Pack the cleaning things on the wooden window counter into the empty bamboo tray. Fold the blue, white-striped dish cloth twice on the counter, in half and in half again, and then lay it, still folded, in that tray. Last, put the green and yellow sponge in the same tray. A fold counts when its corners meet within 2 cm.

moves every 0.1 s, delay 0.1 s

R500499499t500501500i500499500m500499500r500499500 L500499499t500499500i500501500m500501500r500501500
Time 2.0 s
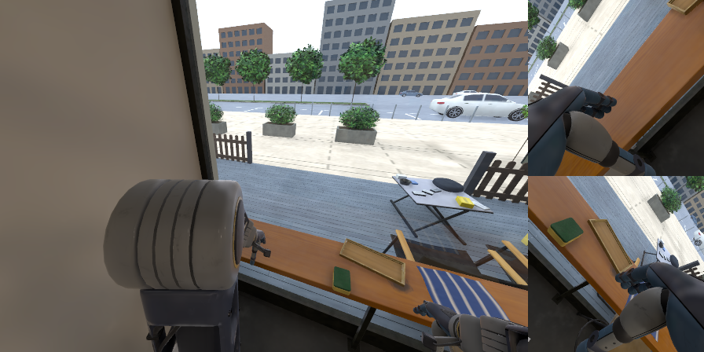C526 R599634306500600500536500593081t513490603i518589604m503590605r489590602e548531243 L493634366500600500464500407081t513510603i518411604m503411605r489410602e481531284 E521526

R511503504500501500500t500512501i500488501m500488500r500488500 L511500497500502500500t500489501i500512501m500512500r500512500
R529509512501503500500t500512501i500486501 L530502495500506500500t500488501i500514501r500512500
R541513518501504500500t500514500i500487500m500488500r500489500 L543503494500509500500t500486500i500513500m500512500r500511500
R545513519501504499500t500512500i500489500m500488500r500489500 L546503494500510500500t500488500i500511500m500512500r500512500
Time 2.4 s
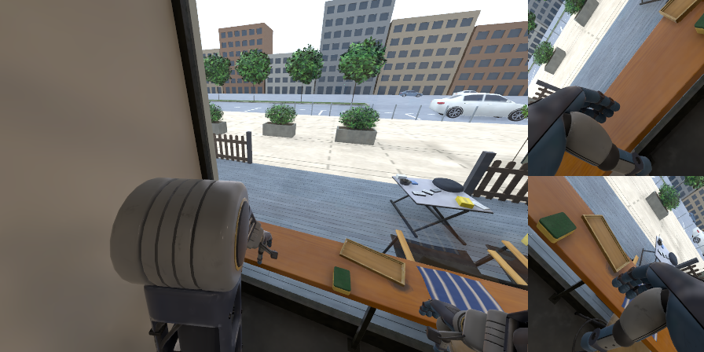C526 R610638311500600500539500592061t513502604i518575605m503578605r490578602e553532260 L505635365500600500457500410062t513498604i518425605m503423605r489422602e483532285 E521526

R544513519501504499500t500513500i500488500m500488500r500488500 L545503493500510500500t500487500i500512500m500512500r500512500
R544513519501504499500t500513500i500488500m500488500r500488500 L545503493500510500500t500487500i500512500m500512500r500512500
R544513519501504499500t500502500i500499500m500499500r500493500 L545503493501510499500t500498500i500501500m500501500r500506500
R544513518501504500500t501509499i500496499m500498499r500494500 L545503492501510499500t500491499i500504499m500502499r500506500
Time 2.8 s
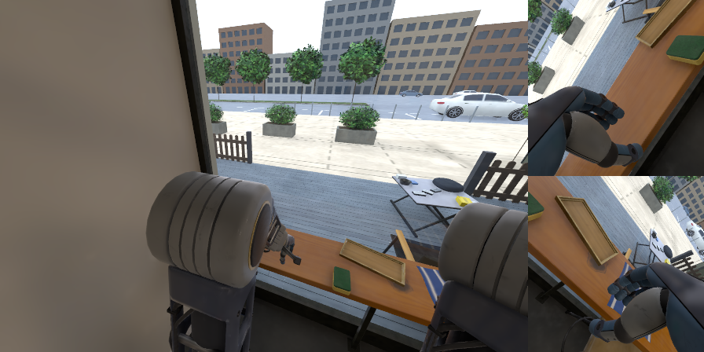C526 R629644319501600501544499590035t513516604i518563605m503565605r490564602e564540284 L524637362500600500444500417036t513485604i518437605m503435605r490436602e489532288 E521526

R543513518501504500500t500503500i500497500m500495500r500496500 L545504492500510500500t500497500i500503500m500505500r500504500
R543513519501505499500m500495500 L545505492500509500500t500497500m500505500
R543514519501505499500m500496500 L545505491500507499500m500504500
R543516518t500510498i500495499m500498499 L544506490501505499500t501490498i500505499
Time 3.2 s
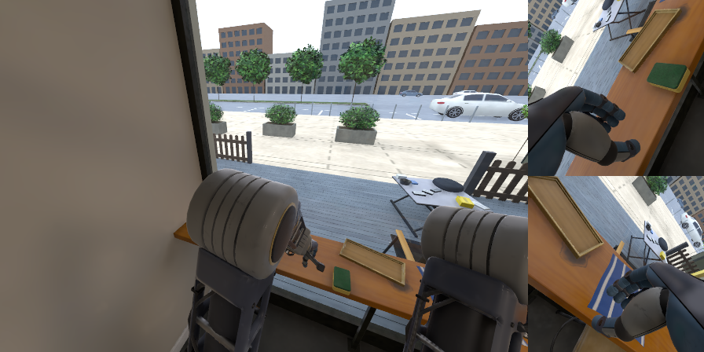C526 R646649327501600502550498587029t513519604i518560605m503561605r490560602e572549294 L541639360500600500435500424029t513481604i518440605m503439605r490440602e494534291 E521526

R542517518t500501500i500499500m500499500 L544507490501504499500t500499500i500501500
R542518518t500498500i500501500 L543507489501503499500t500502500i500499500
R541519518 L543507489501503499500
R539519517 L543508489501503498500
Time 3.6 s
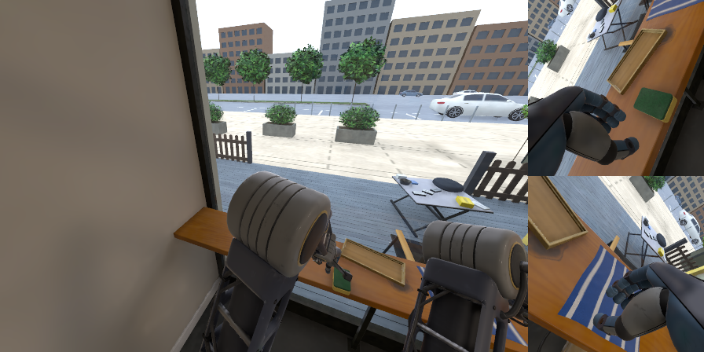C526 R666658336501600502551498586027t513520604i518559605m503560605r490560602e589567304 L563643355501600501430501428027t513480604i518441605m503440605r490440602e507537294 E521526

R535518516 L543509488501503498500
R530515514 L543508488501503499500
R520510508 L531506491501503499500
R508503503 L514502496
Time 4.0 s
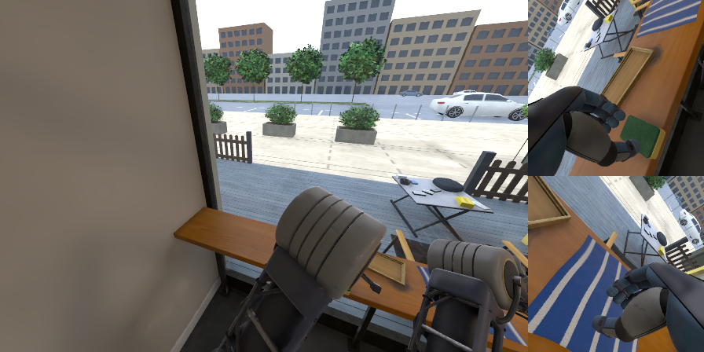C526 R679666342501600502551498586028t513519604i518560605m503560605r490560602e598579307 L580647351502600502427503432029t513481604i518440605m503440605r490440602e521542291 E521526

hold
hold
L498499499
R499499499
R499499499500501500500 L499499499
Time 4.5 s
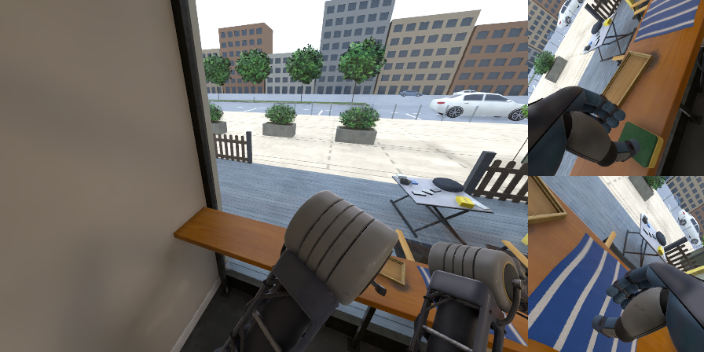C526 R680666342501600502551498586028t513519604i518560605m503560605r490560602e598580307 L581647351503600502427504432029t513481604i518440605m503440605r490440602e521543291 E521526

R499498498
hold
hold
R499500501
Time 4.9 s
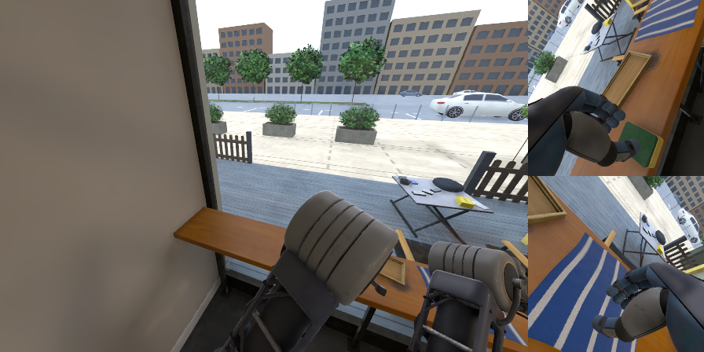C526 R680665342501600502552498586028t513519604i518560605m503560605r490560602e598579307 L581647351503600502427504432029t513481604i518440605m503440605r490440602e521543291 E521526

R502511508500499500500e503514506
R505522515e507525509
R505529517500499500500e510529508
R505528515e510527506
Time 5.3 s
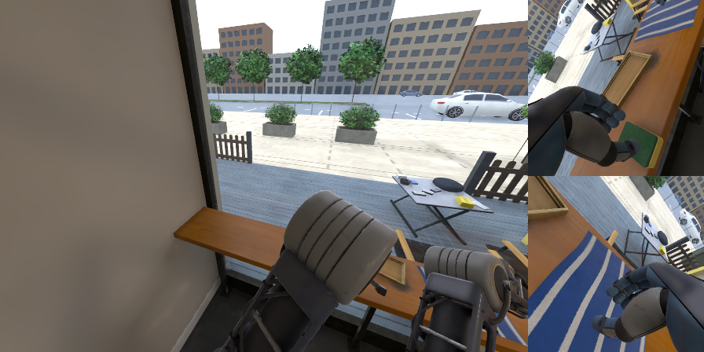C526 R681672347501600502551498586028t513519604i518560605m503560605r490560602e600585309 L581647350503600502427504432029t513481604i518440605m503440605r490440602e521543291 E521526

R503525509e508522504 Le499500502
R500520502e506515502
R499510499
R499502499
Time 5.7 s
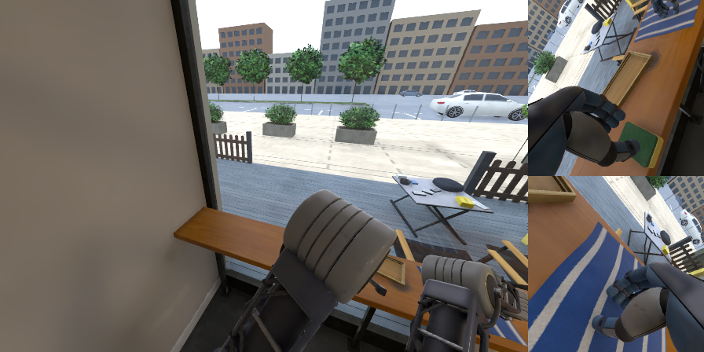C526 R682682350501600502550498586028t513519604i518560605m503560605r490560602e603594311 L581647350503600502427504432029t513481604i518440605m503440605r490440602e521542291 E521526

hold
hold
R499499499500499500500
hold
R499500499
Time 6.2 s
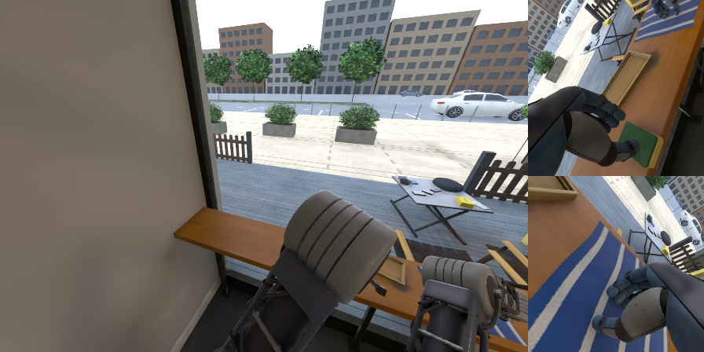C526 R682683350501600502550498587028t513519604i518560605m503560605r490560602e603595310 L581647350503600502427504432029t513481604i518440605m503440605r490440602e521543291 E521526

hold
hold
R500499500
hold
R499499499
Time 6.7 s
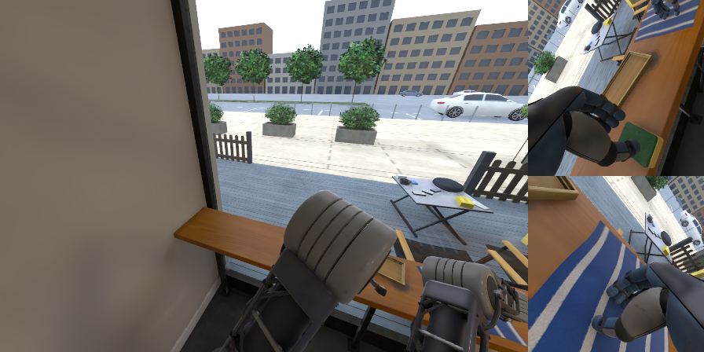C526 R682683350501600502550498587028t513519604i518560605m503560605r490560602e604595310 L581647350503600502427504432029t513481604i518440605m503440605r490440602e521543291 E521526

hold
hold
hold
hold
R499500499
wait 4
R496500498t500500501
R491499495
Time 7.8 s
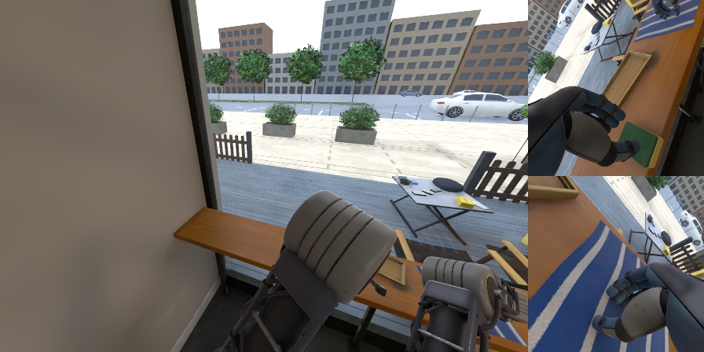C526 R682683350501600502550498587027t512520604i518560605m503560605r490560602e603595311 L581647350503600502427504432029t513481604i518440605m503440605r490440602e521543291 E521526

R485499492
R481500490
R479500489t501498500
R479500489
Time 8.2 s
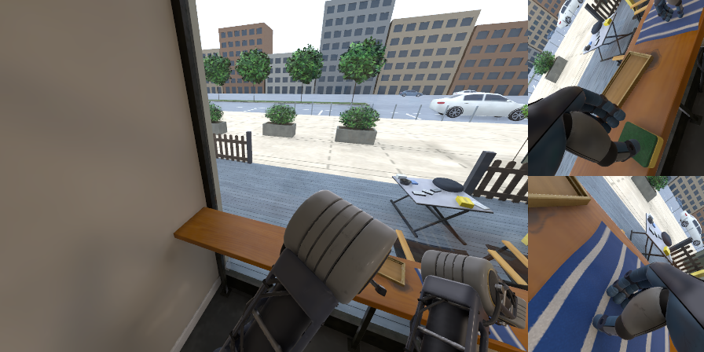C526 R676683347501600502550498587026t512521605i518560605m503560605r490560602e601590311 L581647350503600502427504432029t513481604i518440605m503440605r490440602e521543291 E521526

R479500489t501497500
R479500489
R480500489
R483500491t501497500
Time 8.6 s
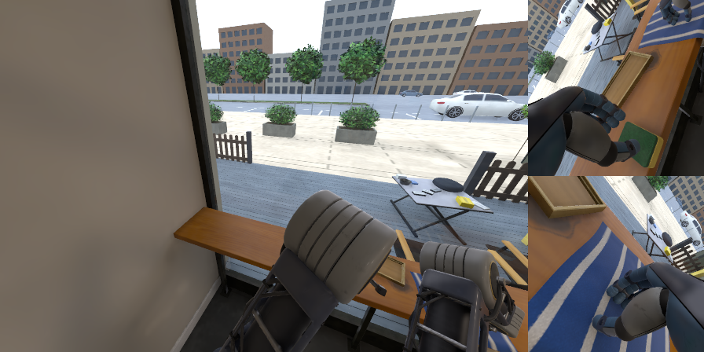C526 R666683342501600502550498587027t512520604i518560605m503560605r490560602e596582310 L581647350503600502427504432029t513481604i518440605m503440605r490440602e521543291 E521526

R488500493
hold
Rt501498501
R499499499
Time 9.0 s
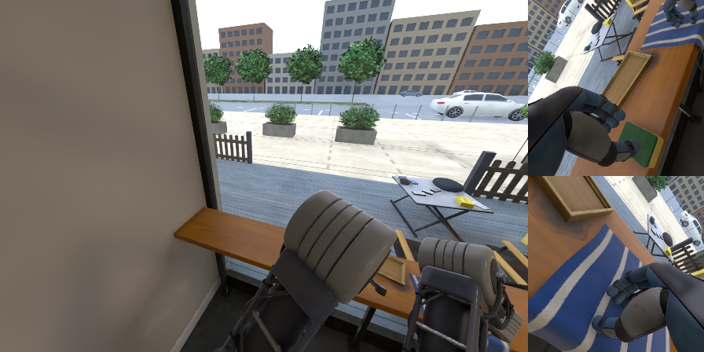C526 R663683340501600502550498587028t513519604i518560605m503560605r490560602e595580310 L581647351503600502427504432029t513481604i518440605m503440605r490440602e521543291 E521526

hold
hold
hold
hold
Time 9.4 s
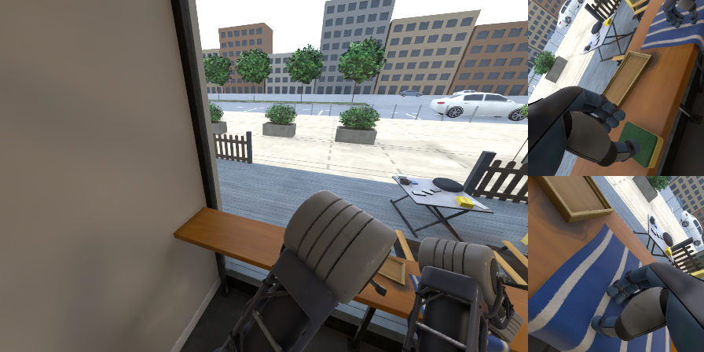C526 R663683340501600502550498587029t513518605i518560605m503560605r490560602e595580310 L581647350503600502427504432029t513481604i518440605m503440605r490440602e521543291 E521526

hold
Rt500499500
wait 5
R496480496t500499500 L520505500500496500500
R496462491t500500499 L541510500500493501500
R510461487501498499500t500501500 L550512499500492501500
R527473484500496500500 L550511501500491500500e531525507
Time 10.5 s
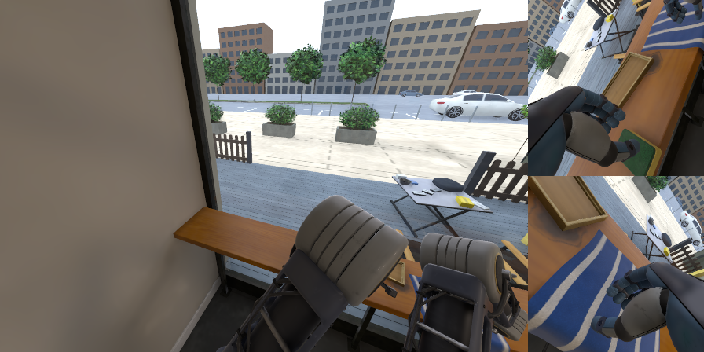C526 R662675338501600502550498587029t513518605i518560605m503560605r490560602e593574308 L590649351502600502430503428029t513481604i518440605m503440605r490440602e527546293 E521526

R539483483500496500500 L550512500500492499500e533527505
R543490483500495500500 L550512499500492500500
R544493484500495500500 L549512499500491500500
R543494484500496500500e529528487 L550512496500492500500
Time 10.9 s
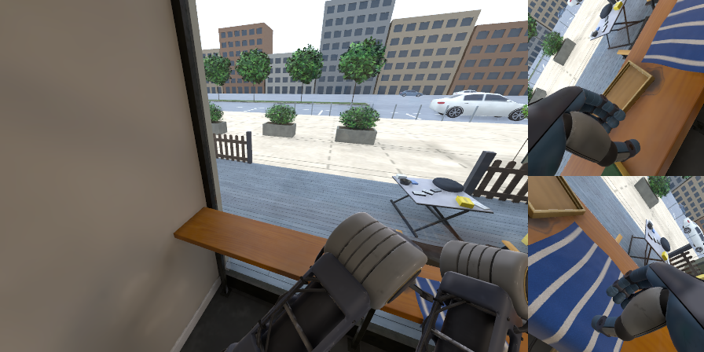C526 R680667331501600502543498590028t513519605i518560605m503560605r490560602e604579300 L614655351501600502441502419029t513481604i518440605m503440605r490440602e543561298 E521526

R537494486501496500500e526527487 L549511493501495499500
R529495489501496500500 L548511490
R516496493 L547511488e526539501
R505498497 L544511488e524542500
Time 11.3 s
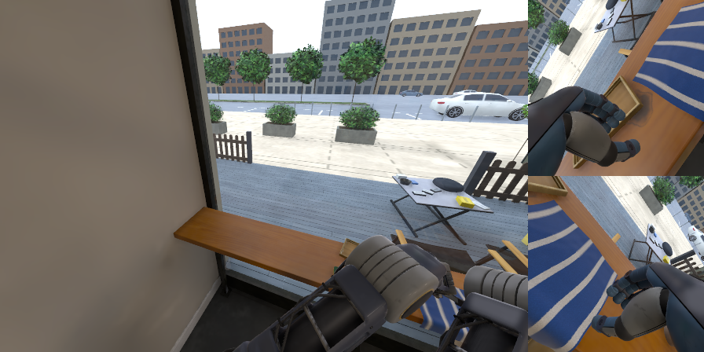C526 R694665326500600503538497592028t513519605i518560605m503560605r490560602e612587296 L633660349501600502447503415029t513481604i518440605m503440605r490440602e551573299 E521526

L539510487
L532508489
L518503495
Le502508505
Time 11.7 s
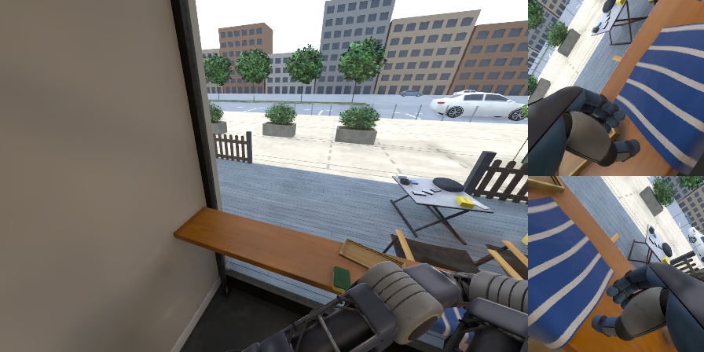C526 R695665326501600503538497592028t513519605i518560605m503560605r490560602e613588295 L651665343501600502447503415029t513481604i518440605m503440605r490440602e561592299 E521526

L499498500
hold
R499501501 L499501500
R503511509 L502510509500498500500
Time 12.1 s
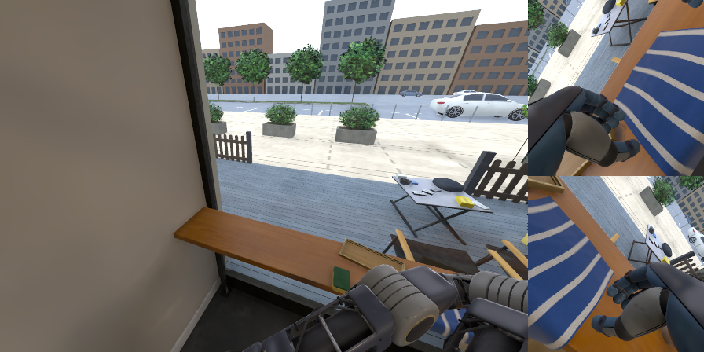C526 R695665326501600503538497592028t513519605i518560605m503560605r490560602e613588295 L652665344502600503447503416029t513481604i518440605m503440605r490440602e561592300 E521526

R507523517500501500500 L506522519500496500500
R508530519 L507530522500495500500
R506529516500501499500 L505530518500496500500
R503526509 L502527509500498500500
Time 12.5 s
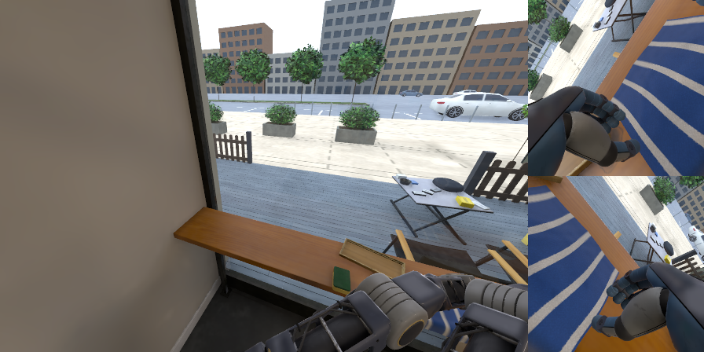C526 R698674332500600503539498592028t513519605i518560605m503560605r490560602e616597296 L654674350501600503451503413029t513481604i518440605m503440605r490440602e563606304 E521526

R500521503 L500521503
R499511499 L499511500
R499502499500500500500 L499503500
Lr500504500
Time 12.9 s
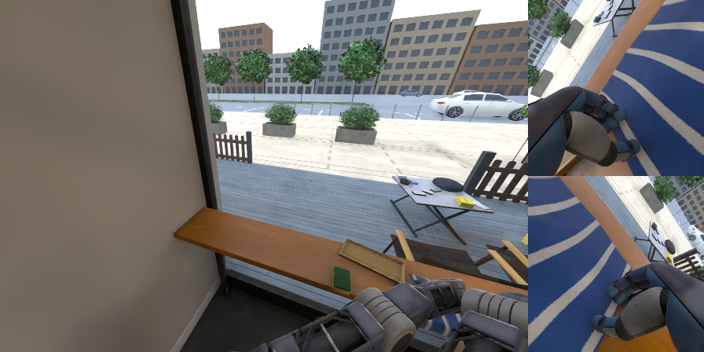C526 R699683334501600502539497592028t513519605i518560605m503560605r490560602e618604297 L655683353501600502452503412029t513481604i518440605m503440605r490440602e564619305 E521526

Lt500495500i500503500m500501500r500506500
Lt501491498i500505499m500502499
Lt501490498i500505499m500503499
Lt500496500m500502500r500502500
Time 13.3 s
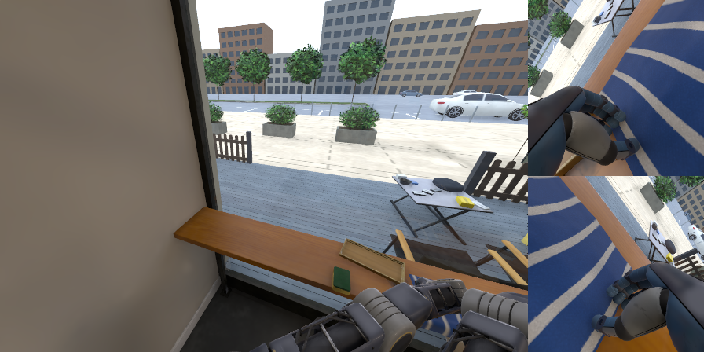C526 R699683334501600502539498592028t513519605i518560605m503560605r490560602e618604297 L655683353501600502452502412023t513478604i518443605m504441605r490445602e565619305 E521526

R499500500t499500500 L499500499t499501501i500500501
Lr500502500
R499501499 L498502499m500501500r500502500
Lr500503500
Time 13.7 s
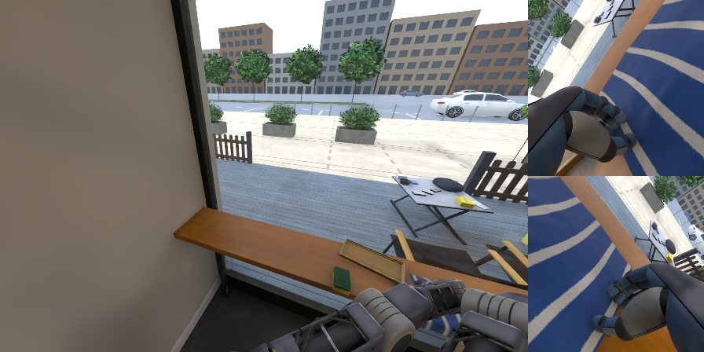C526 R699683334501600502539498592028t513519605i518560605m503560605r490560602e618604297 L655683353501600503452503412017t513474603i518445605m504443605r490447602e565619305 E521526

L498503499t500503501
Rt499500499
hold
Lm500501501
Rt499500500
Rt500502500i500498500m500499500r500494500
R499501500t500507499i500496499m500498499 Lm500501500r500501500
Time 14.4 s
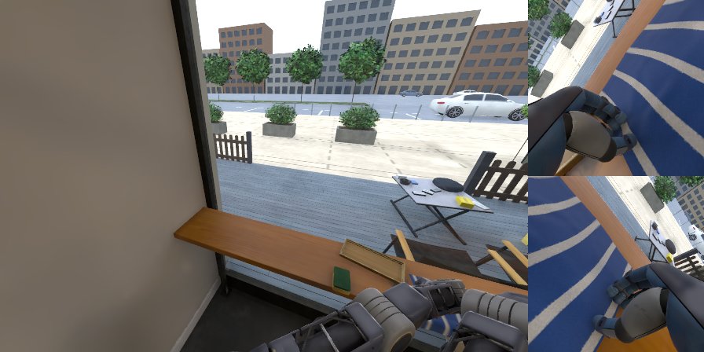C526 R699683334501600502539498592028t513519604i518560605m503560605r490560602e618604297 L655683353501600503452503412017t513474604i518445605m504444605r490450602e565619305 E521526

Rt501510498i500494499m500497499 L498503498i500501500
Rt501508499i500496499
Rt500503500r500498500
R498500499t500498501i500500501
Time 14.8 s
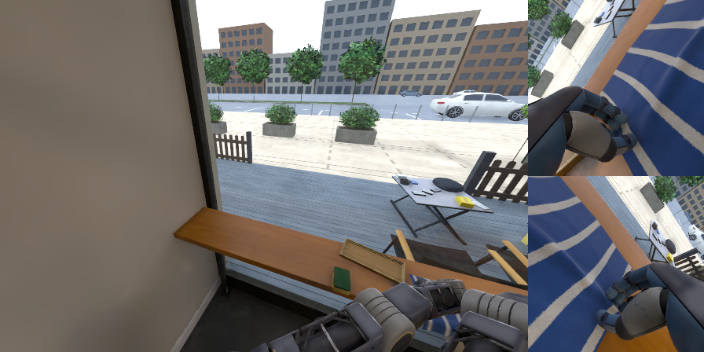C526 R699684334501600502539498592016t513527602i518554604m503557604r490554602e618605297 L655683353501600503452503412016t513474604i517446605m504445605r490451602e565619305 E521526

Ri500501501m500499501r500498500
Rt500496501
Rr500498500
hold
R499501499
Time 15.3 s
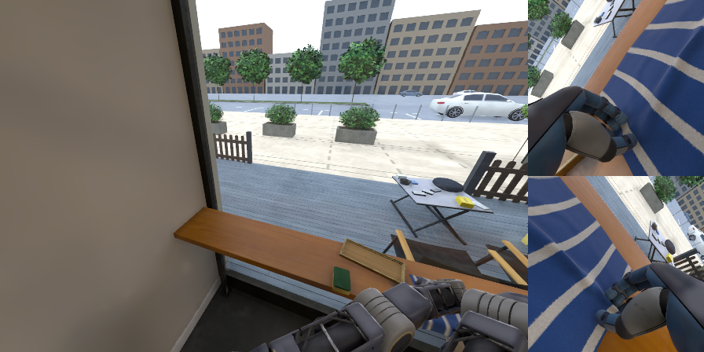C526 R699683334501600502539497592017t513525603i518554605m503556605r490551602e618604297 L655683353501600503452503412016t513474604i517446605m504445605r490451602e565619305 E521526

Rt499497501
hold
R499502499
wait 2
Rt500499501 Lt499501501m500501500
Rt500503500i500497500m500498500 Lt500497499i500503499m500502499
Rt500508498i500494498m500497499r500499500 Lt500492498i500506498m500504499
Rt500512497i500492498m500495499 Lt501489497i500507498m500505499r500501500
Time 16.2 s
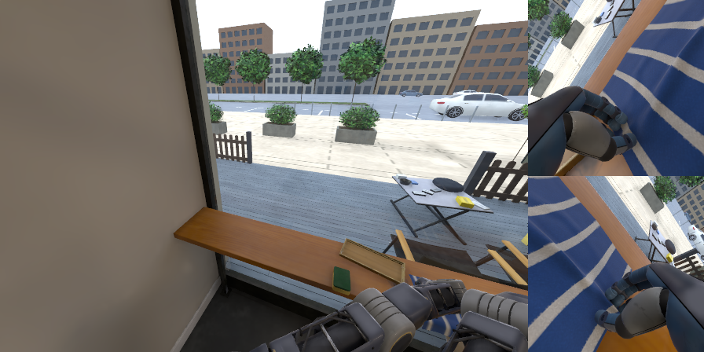C526 R699683334501600502539498592017t513525604i518554605m503556605r490551602e618605297 L655683353501600503452503412014t513473604i517447605m504445605r490451602e565619305 E521526

Rr500498500
L499501499t501494498i500503499
Rt501504499i500497499m500498500r500498500 Li500503499m500501500r500502500
Rm500498500r500498500 L499502498t500496498m500501500
